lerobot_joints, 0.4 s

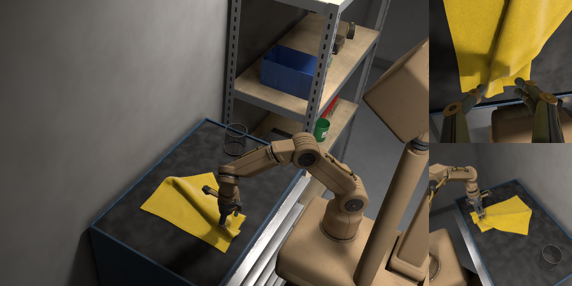R joints -34 37 87 -30 72 107, 357 163 61, 3 -17 -98, 4 -98 17, 44, tips 0 -30 123, 10 28 123, -10 28 123. Torso joints 530. Camera -66 1009 1176, 38 -66 -65, -85 -53 4
{"j1.pos": -34.4, "j2.pos": 36.5, "j3.pos": 86.9, "j4.pos": -30.2, "j5.pos": 72.0, "j6.pos": 107.3, "grip.pos": 41, "thumb_x.pos": 0.0, "thumb_y.pos": -29.9, "thumb_z.pos": 122.5, "index_x.pos": 9.7, "index_y.pos": 28.5, "index_z.pos": 123.1, "middle_x.pos": -9.7, "middle_y.pos": 28.4, "middle_z.pos": 123.3, "t1.pos": 530.0}

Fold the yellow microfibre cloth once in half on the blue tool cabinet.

{"j1.pos": -27.5, "j2.pos": 36.4, "j3.pos": 81.5, "j4.pos": -36.2, "j5.pos": 72.6, "j6.pos": 116.2, "grip.pos": 49, "thumb_x.pos": 0.0, "thumb_y.pos": -34.0, "thumb_z.pos": 122.5, "index_x.pos": 9.7, "index_y.pos": 33.1, "index_z.pos": 123.0, "middle_x.pos": -9.7, "middle_y.pos": 33.0, "middle_z.pos": 123.2, "t1.pos": 530.0}
